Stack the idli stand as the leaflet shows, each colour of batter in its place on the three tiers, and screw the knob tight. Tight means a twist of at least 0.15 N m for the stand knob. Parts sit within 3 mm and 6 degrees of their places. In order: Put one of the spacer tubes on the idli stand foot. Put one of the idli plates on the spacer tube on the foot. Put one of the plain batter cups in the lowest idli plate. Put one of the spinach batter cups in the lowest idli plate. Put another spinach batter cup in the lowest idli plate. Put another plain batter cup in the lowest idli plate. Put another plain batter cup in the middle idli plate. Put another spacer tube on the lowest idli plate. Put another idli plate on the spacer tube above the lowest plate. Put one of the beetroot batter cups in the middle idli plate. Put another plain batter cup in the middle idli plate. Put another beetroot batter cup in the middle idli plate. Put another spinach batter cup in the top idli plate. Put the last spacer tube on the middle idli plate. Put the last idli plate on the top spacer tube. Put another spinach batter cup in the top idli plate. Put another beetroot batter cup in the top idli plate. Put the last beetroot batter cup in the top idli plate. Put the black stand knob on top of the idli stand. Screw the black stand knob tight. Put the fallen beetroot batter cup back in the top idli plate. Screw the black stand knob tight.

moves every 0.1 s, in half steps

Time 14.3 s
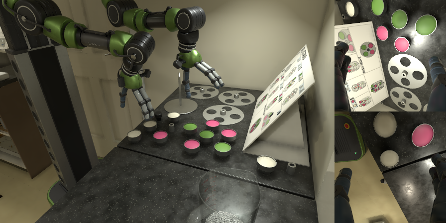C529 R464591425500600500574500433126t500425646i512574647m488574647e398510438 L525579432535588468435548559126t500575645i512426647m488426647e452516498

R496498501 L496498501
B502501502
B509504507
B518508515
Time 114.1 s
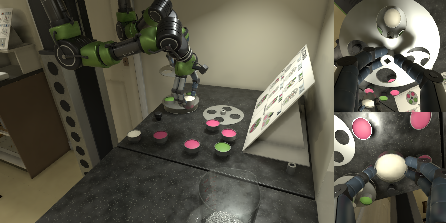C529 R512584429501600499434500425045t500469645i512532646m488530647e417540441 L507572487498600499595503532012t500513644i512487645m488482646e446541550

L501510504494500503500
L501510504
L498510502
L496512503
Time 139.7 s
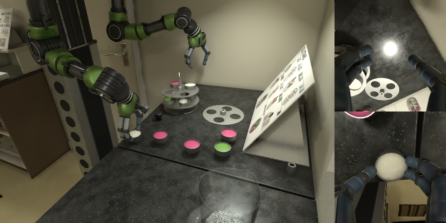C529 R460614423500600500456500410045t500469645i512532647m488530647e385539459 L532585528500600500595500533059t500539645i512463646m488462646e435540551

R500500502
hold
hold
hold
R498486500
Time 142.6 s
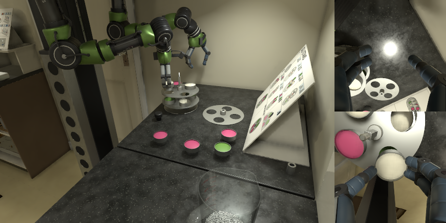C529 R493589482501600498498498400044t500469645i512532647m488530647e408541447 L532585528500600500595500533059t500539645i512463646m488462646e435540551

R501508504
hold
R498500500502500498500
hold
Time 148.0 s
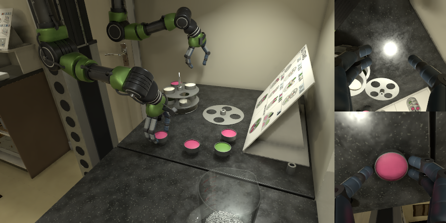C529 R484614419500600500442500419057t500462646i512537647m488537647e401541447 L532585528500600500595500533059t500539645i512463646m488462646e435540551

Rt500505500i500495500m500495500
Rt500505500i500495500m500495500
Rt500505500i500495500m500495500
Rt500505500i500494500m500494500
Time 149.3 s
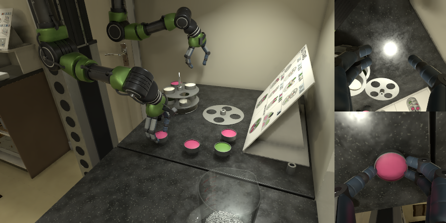C529 R484614419500600500442500419045t500469645i512533647m488530647e401541447 L532585528500600500595500533059t500539645i512463646m488462646e435540551

R498466498
R498452500
R501440506
R504434512500502500500
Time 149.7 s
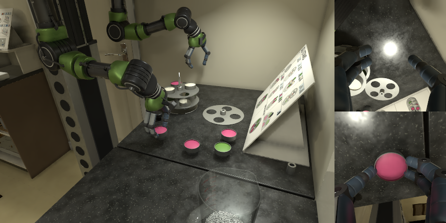C529 R485607418500600500442500419045t500469645i512533647m488530647e400541447 L532585528500600500595500533059t500539645i512463646m488462646e435540551

R510434527500504500500
R518436544500508500500
R527442563500510500500
R533448576500514500500
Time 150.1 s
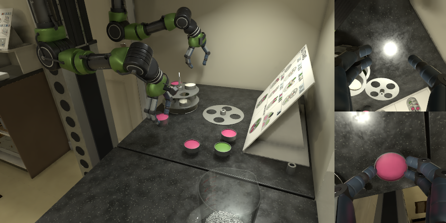C529 R487597424500600500439500421045t500469645i512533647m488530647e398541448 L532585528500600500595500533059t500539645i512463646m488462646e435540551

R536452582500514500500
R538454584502516500500
R538458586502516498500
R539464590502516498500
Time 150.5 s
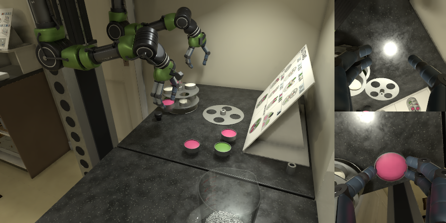C529 R494589438500600500432500427045t500469645i512532647m488530647e399541447 L532585528500600500595500533059t500539645i512463646m488462646e435540551

R537474592500514498500
R537482592500514500500
R537492592500514500500
R539496594502516498500
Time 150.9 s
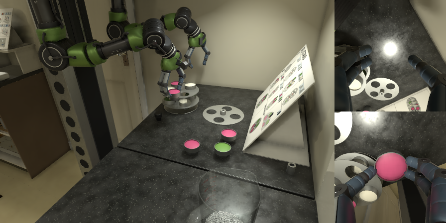C529 R500586453499600499426499433045t500469645i512532647m488530647e402541446 L532585528500600500595500533059t500539645i512463646m488462646e435540551

R541498591502514498500
R538498588500514498500
R537498580500512498500
R530506569500512498500
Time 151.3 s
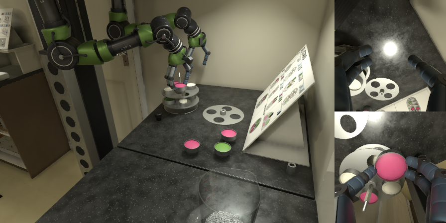C529 R507586467500600499421499439045t500469645i512532647m488530647e408541447 L532585528500600500595500533059t500539645i512463646m488462646e435540551

R523512551
R513520533502506500500
R506518517
hold
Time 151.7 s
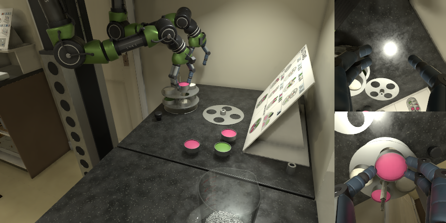C529 R510589474500600499418500442045t500469645i512532647m488530647e411541448 L532585528500600500595500533059t500539645i512463646m488462646e435540551

R498506502
R498500500500500498500
hold
hold
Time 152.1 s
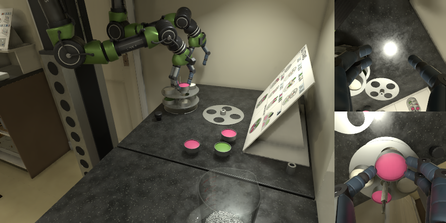C529 R511589475500600500418500442045t500469645i512532647m488530647e411541448 L532585528500600500595500533059t500539645i512463646m488462646e435540551

R498506500498500500500
R498514500
R500520498498500502500
R498520498
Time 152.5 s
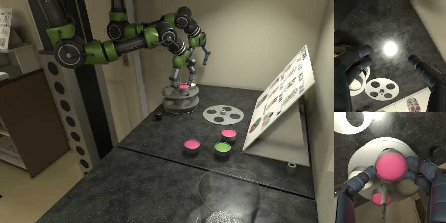C529 R511591475500600499418499442045t500469645i512532647m488530647e412541448 L532585528500600500595500533059t500539645i512463646m488462646e435540551

R498518498
R498516498
R500516498
R500516498
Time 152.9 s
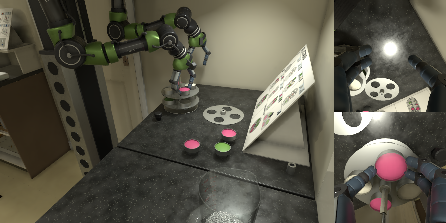C529 R511595474499600498418499442045t500469645i512532647m488530647e412541448 L532585528500600500595500533059t500539645i512463646m488462646e435540551

R500512500
R498510500t500509498i500491498m500492498
Rt500503499i500497499m500497499
Rt500499500i500501500m500501500
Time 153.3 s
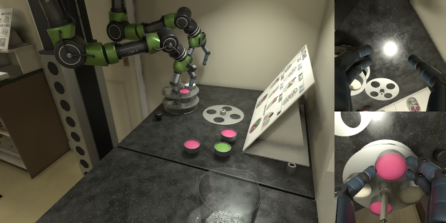C529 R511596474500600499418499442045t500469645i512533647m488530647e412541448 L532585528500600500595500533059t500539645i512463646m488462646e435540551

Rt500498500i500502500m500502500
Rt500497500i500503500m500503500
Rt500496500i500504500m500504500
Rt500493500i500506500m500507500
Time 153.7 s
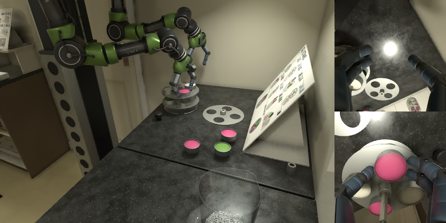C529 R511597474499600499418499442053t500465645i512536647m488533647e412541448 L532585528500600500595500533059t500539645i512463646m488462646e435540551

Rt500495500i500503500
hold
hold
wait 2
R498484500 L509498495
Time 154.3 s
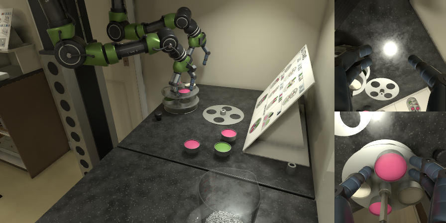C529 R511597474499600498418499442061t500461645i512539647m488538647e412541448 L532585528500600500595500533059t500539645i512463646m488462646e435540551

R499470496i500499500m500499500 L523498489500498500500
R502456482500502500500 L540494482
R505452463500504500500t500502501i500497500m500498500 L553492476500496500500
R513462434500508500500t500504500m500497500 L571488470
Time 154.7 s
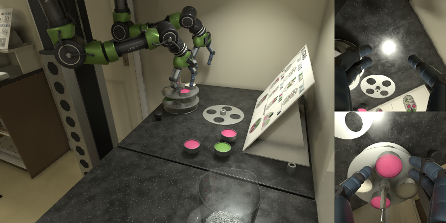C529 R512590471500600499418499443059t500462645i512537647m488537647e412541448 L539584525500600500594500534059t500539645i512463646m488462646e441541549

R520474408502512500500t500503500i500497500m500497500 L586488464500496500500
R523486386502514500500t500503500i500497500m500497500 L596484461500494500500
R525494375502516498500t500507499i500494499m500494499 L599482456
R526500369500516498500t500502500i500498500m500498500 L603478456500494498500
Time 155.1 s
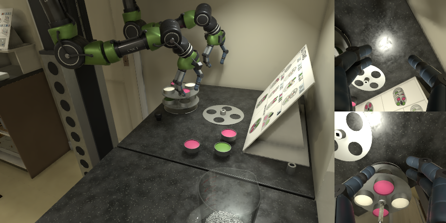C529 R516588453500600500413500450048t500467645i512533646m488533646e414541446 L555582519499600500593501537059t500539645i512462646m488462646e457541543

R529504371500516498500t500506499i500495499m500495499 L603478454500494498500
R533506372500514498500t500501500i500499500m500499500 L603478458500494498500
R537506374502514498500t500505500i500496500m500496500 L603482459500494500500
R539510373502514498500t500501500i500499500m500499500 L605484459500494498500
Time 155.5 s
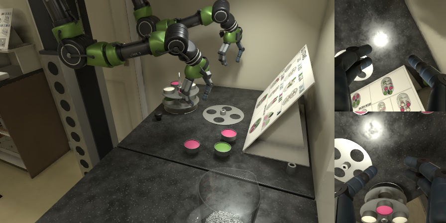C529 R522589431501600501409501458042t500471645i512530646m488530646e420540442 L573579512499600500592501540059t500539645i512462646m488462646e475537536

R543512373499514496500t500505500i500496500m500496500 L607484457500494498500
R541512373499514496500t500501500i500499500m500499500 L605484455500494498500
R537512376499514496500t500504500i500496500m500496500 L603482456500494498500
R532516379499514496500t500500501i500499500m500499500 L597480458500494498500
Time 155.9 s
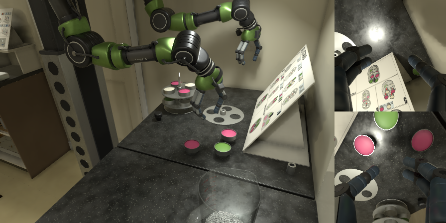C529 R529592411502600502406503465036t500474645i512527646m488527646e429537436 L591577504499600500590501543059t500539645i512462646m488462646e492529529

R528520381499514496500t500504500i500497500m500497500 L594480461
R527518391499512496500t500498500i500499500m500500501 L582480464500496498500
R527514403499512496500t500499500i500501500m500501500 L571482470500496498500
R520508425i500500501m500500501 L556486478
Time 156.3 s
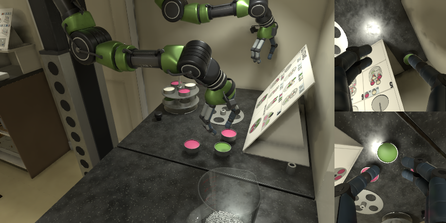C529 R534595393504600502404505472036t500473645i512527646m488527647e437533428 L605574499500600500589500545059t500539645i512462646m488462646e507518523

R512504444500506498500 L540492484
R506500469i500499500m500499500 L523494493500498500500
hold
hold
